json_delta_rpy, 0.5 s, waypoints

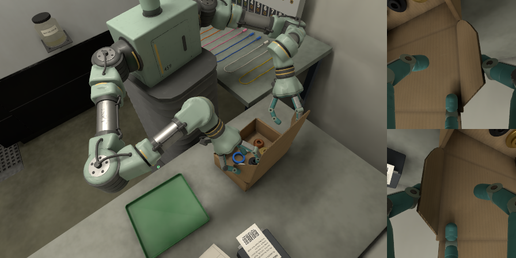R 525 -98 200, 56 24 -80, 1 96 30, 66, tips 0 -41 147, 35 20 147, -36 21 147. L 537 133 199, 53 -30 -80, 9 95 -30, 66, tips 0 41 147, 35 -20 146, -36 -21 147. Base. Camera 719 -405 869, -49 34 -80, 68 72 -12

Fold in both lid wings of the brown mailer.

{"right": {"position": {"x": -11.0, "y": 37.2, "z": 5.4}, "rotation": {"roll": 6.1, "pitch": 11.5, "yaw": 0.8}, "grip": 0.45, "thumb": {"thumb_x": 0.0, "thumb_y": 2.3, "thumb_z": -0.4}, "index": {"index_x": 0.3, "index_y": 0.1, "index_z": 0.0}, "middle": {"middle_x": 1.1, "middle_y": -0.5, "middle_z": 0.0}}, "left": {"position": {"x": -15.1, "y": -36.0, "z": 6.3}, "rotation": {"roll": -4.4, "pitch": 12.0, "yaw": -0.6}, "grip": 0.45, "thumb": {"thumb_x": 0.0, "thumb_y": -2.1, "thumb_z": -0.3}, "index": {"index_x": 0.2, "index_y": -0.3, "index_z": 0.1}, "middle": {"middle_x": 0.1, "middle_y": -0.4, "middle_z": 0.0}}}
